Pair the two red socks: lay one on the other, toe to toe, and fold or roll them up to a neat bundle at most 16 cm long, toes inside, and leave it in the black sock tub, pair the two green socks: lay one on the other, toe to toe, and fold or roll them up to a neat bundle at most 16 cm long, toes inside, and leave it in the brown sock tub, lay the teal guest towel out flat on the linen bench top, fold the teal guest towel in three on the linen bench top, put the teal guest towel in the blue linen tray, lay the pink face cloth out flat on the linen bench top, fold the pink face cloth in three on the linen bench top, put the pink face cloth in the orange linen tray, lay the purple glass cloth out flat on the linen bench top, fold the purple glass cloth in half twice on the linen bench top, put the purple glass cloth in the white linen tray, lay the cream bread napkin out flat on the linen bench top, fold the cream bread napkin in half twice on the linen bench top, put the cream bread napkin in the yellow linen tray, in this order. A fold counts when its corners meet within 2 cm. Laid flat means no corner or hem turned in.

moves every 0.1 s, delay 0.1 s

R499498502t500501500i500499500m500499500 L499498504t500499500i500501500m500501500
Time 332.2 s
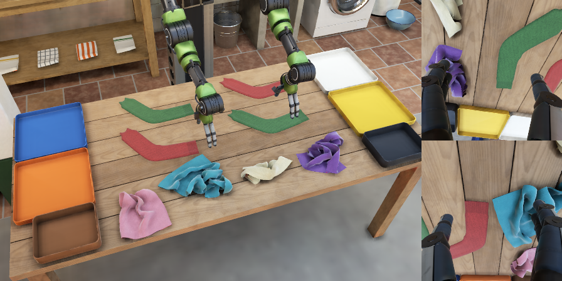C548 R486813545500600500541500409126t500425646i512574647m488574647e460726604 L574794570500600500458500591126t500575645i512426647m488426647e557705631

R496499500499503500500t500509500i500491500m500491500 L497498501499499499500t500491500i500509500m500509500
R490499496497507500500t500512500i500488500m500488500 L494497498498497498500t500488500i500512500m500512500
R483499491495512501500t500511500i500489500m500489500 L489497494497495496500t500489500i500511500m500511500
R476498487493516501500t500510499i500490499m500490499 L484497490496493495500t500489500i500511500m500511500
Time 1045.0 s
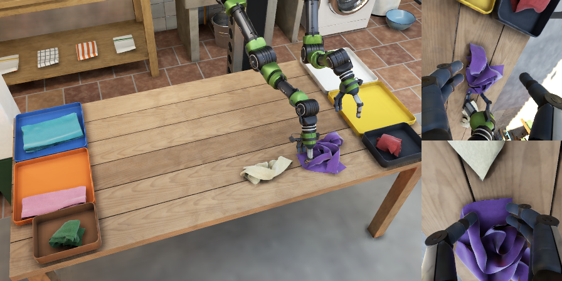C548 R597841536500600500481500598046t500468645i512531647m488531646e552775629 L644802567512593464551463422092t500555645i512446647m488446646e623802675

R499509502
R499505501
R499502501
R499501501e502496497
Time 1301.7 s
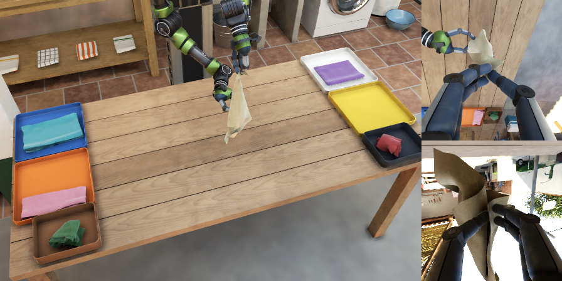C548 R522803569554510416584500554001t500491646i512508647m488509647e443748658 L522737555505599487540486410000t500501645i512491647m488489646e522733649

Rt500505500i500494500m500495500
Rt500506499i500494499m500494499
Rt500503499i500497499m500495499
Rt500507497i500493497m500494498
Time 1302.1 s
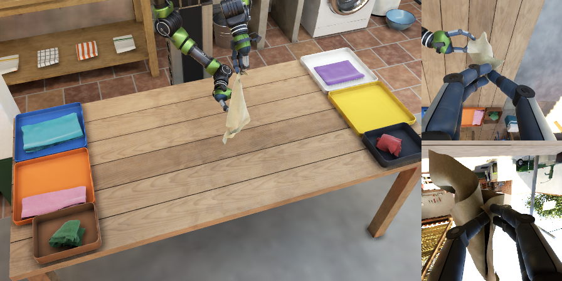C548 R522803569554510416584500554000t500493647i512505648m488507648e443748658 L522737555505599487540486410000t500501645i512491647m488489646e522733649

Rt500510495i500491496m500492496
Rt500513494i500489495m500490495
hold
Rm500491496
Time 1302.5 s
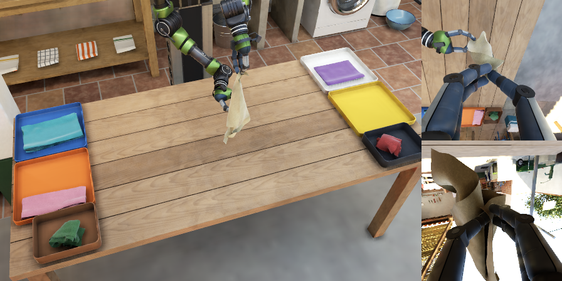C548 R522803569554510416584500554000t500494646i512503648m488506648e443748658 L522737555505599487540486410000t500501645i512491647m488489646e522733649

hold
hold
hold
hold
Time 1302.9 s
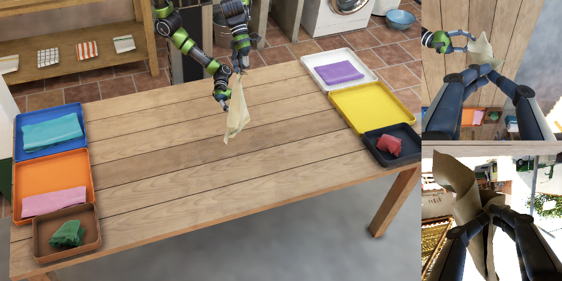C548 R522803569554510416584500554000t500494646i512503648m488506648e443748658 L522737555505599487540486410000t500501645i512491647m488489646e522733649

hold
hold
hold
hold
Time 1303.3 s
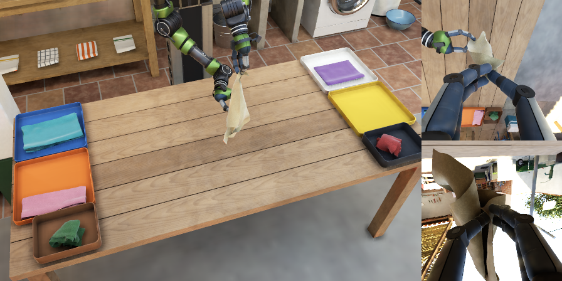C548 R522803569554510416584500554000t500494646i512503648m488506648e443748658 L522737555505599487540486410000t500501645i512491647m488489646e522733649

hold
R494500500500499503500 L501501503500499500500
R487501499501497506500 L504503505500497500500
R479502497502495511500 L507506507499495501500
R474501496503494514500i500491496 L509508509498493501500
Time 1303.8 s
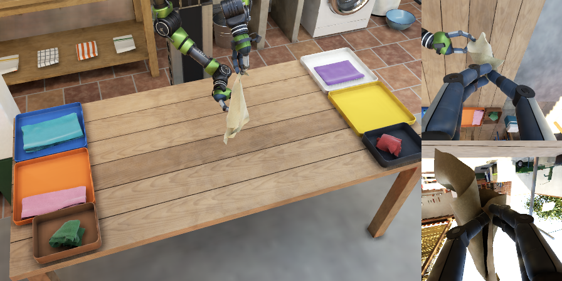C548 R520803569555512417583502555000t500494646i512503648m488506648e441748658 L523737556505599487541486410000t500501645i512491647m488489646e522734650

R471500495503493516500t500511495 L510509510498491501500
R470498495503493516500 L511510510498491501500
R470496495503492517500 L512510510498491501500
R471494495503492517500 L512510510498491501500
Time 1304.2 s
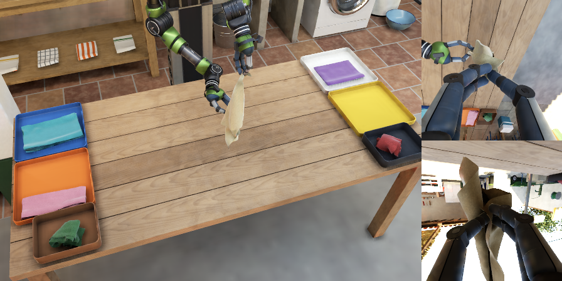C548 R512804567558524422578513561000t500494646i512503648m488506648e431750663 L526740558505599485549485414000t500501645i512491647m488489646e523736653

R473492495502492517500 L512510510498491502500
R474490495502493517500 L511510510498491502500
R475488495503493517500 L511510511498491501500
R477486495503493517500 L511511511498491501500
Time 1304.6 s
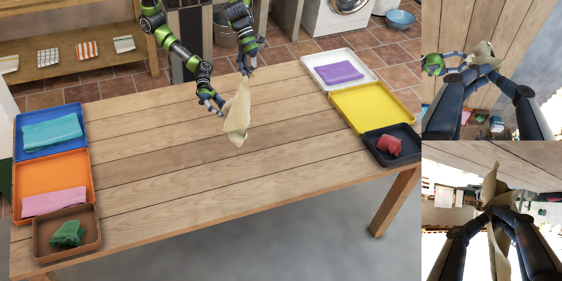C548 R503802565558538428568525569000t500494646i512503647m488506648e423750669 L529744561505599484557484420000t500502645i512491647m488489646e524738657

R478485495503493517500 L511510511498490501500
R480484495502493517500 L511510510498490501500
R482482495502492517500 L511510510498491502500
R483481495503492517500 L511511510498491502500
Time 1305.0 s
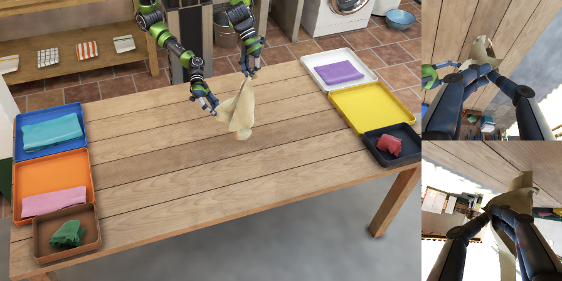C548 R496798563555551434557534575000t500494646i512503647m488506648e419750673 L533747564506598482566483427000t500502645i512491647m488489646e525740661

R484480495503492517500 L512511510498491502500
R485478495503493517500 L511511510498491501500
R487477495503493517500 L511510510498491501500
R488476495503492517500 L511510511498491501500
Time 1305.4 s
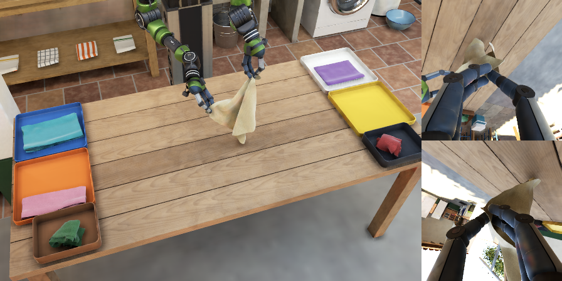C548 R490793561550563441543541580000t500494646i512503647m488506648e418749676 L537751567505598480573483434000t500502645i512491647m488489646e526742665

R490475496503492517500 L511510511498491501500
R491474496503492517500 L511511511498491501500
R494473496503492517500 L511511510498491501500
R495472496503492518500 L512511510498491502500
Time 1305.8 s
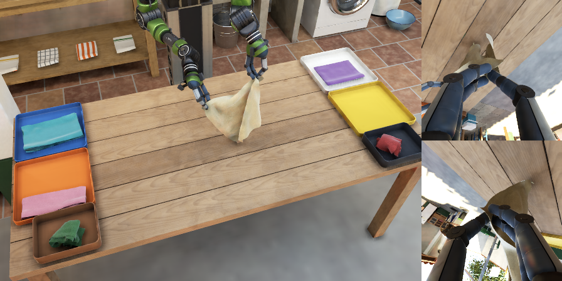C548 R487785560542574447528545585000t500494646i512503647m488506648e419749675 L540754570506598479580482442000t500502645i512491647m488489646e527744668

R497471497503492518500 L512511510498491502500
R499470498503492518500 L511510511498491502500
R501469498503492517500 L511510511498491501500
R503469498504492517500 L511510511498491501500
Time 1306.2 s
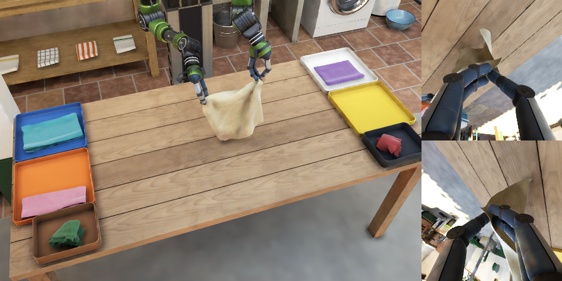C548 R485777558531582452512546588000t500494646i512503647m488506648e421750671 L544758573506597477585483451000t500502645i512491647m488489646e528745672

R504470498503492516500 L511510510498491501500
R505472499503493515500 L510508509498492501500
R505476500503494512500 L508507507499493501500
R505481500502496509500 L506505506499495501500
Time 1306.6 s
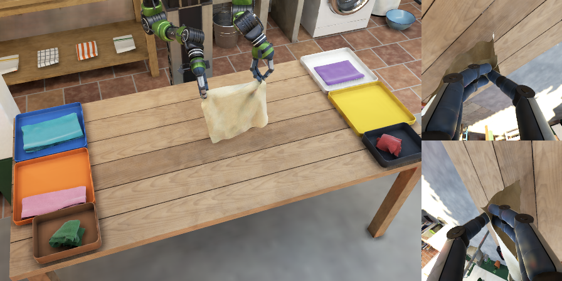C548 R486767557519588457496544590000t500494646i512503647m488506648e426750665 L547761576507597476590483460000t500502645i512491647m488489646e528746675

R504487501501497506500 L503503504
hold
L500500502
hold
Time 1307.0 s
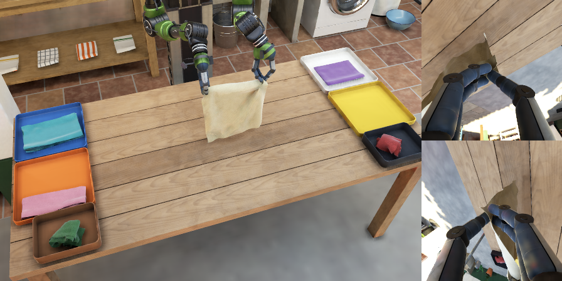C548 R487763557513590459489542590000t500494646i512503647m488506648e429750661 L549763577508597475592484464000t500502645i512491647m488489646e529746677

hold
hold
hold
hold
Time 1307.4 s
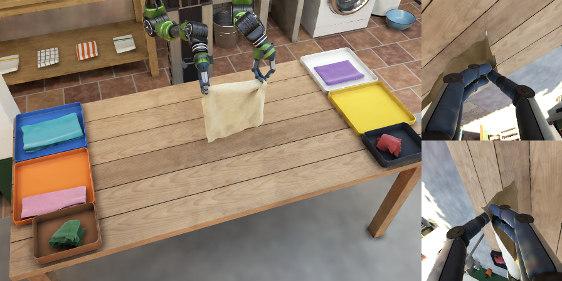C548 R487762557513590460489542590000t500494646i512503647m488506648e429750661 L549763577508597475592483464000t500502645i512491647m488489646e529746677

hold
hold
hold
hold
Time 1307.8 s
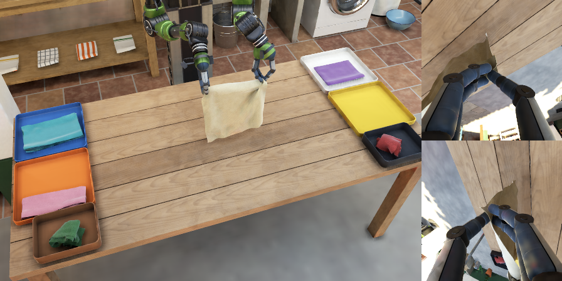C548 R488762557513590460489542590000t500494646i512503647m488506648e429750661 L549763577508597475592483464000t500502645i512491647m488489646e529746677

hold
hold
hold
hold
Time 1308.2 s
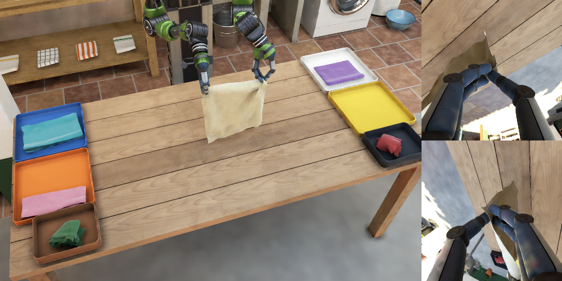C548 R488762557513590460489542590000t500494646i512503647m488506648e429750661 L549763577508597475592483464000t500502645i512491647m488489646e529746677

hold
hold
R501500495 L502500495500499500500
R503501488 L504502488
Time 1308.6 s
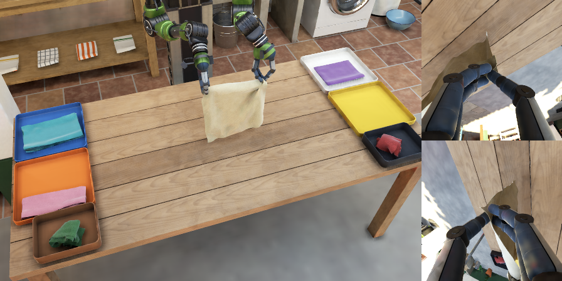C548 R488763557513590460489542590000t500494646i512503647m488506648e429750661 L549763577508597475592483464000t500502645i512491647m488489646e529746677

R506502478499501500500 L507504479
R508504473 L509508473500498501500
R509507471498500499500 L510513471500498501500
R509511474497500499500 L509518474501497501500
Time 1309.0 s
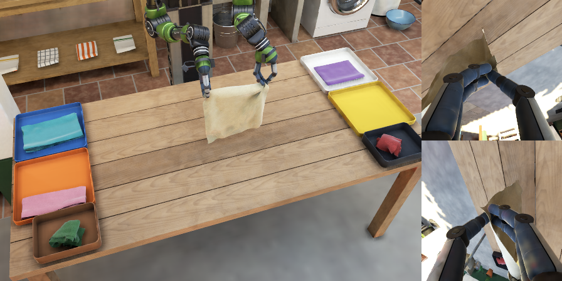C548 R489763552513590459489542590000t500494646i512503647m488506648e432749656 L551764571508597476592484465000t500502645i512491647m488489646e529745672

R506517484497500499500 L505524483501497501500
R502522494496500499500 L502530493501497501500
R499527503 L500534501501497501500
R497529509496500499500 L499535506501497501500
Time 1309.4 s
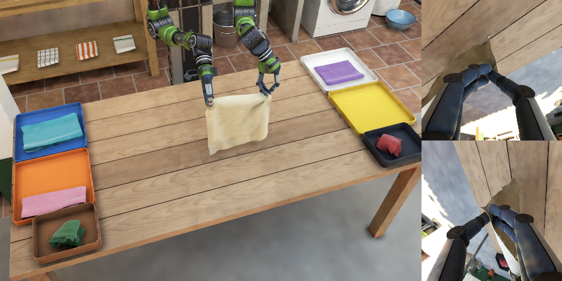C548 R492768545514589457490545589000t500494646i512503647m488506648e434748654 L553772564507597477594486468000t500502645i512491647m488489646e530743667

R496531513 L497535510501497501500
R495531516497500499500 L496534513501497501500
R494530519497500499500 L495531516501497501500
R494529523497499499500 L494528519501498501500
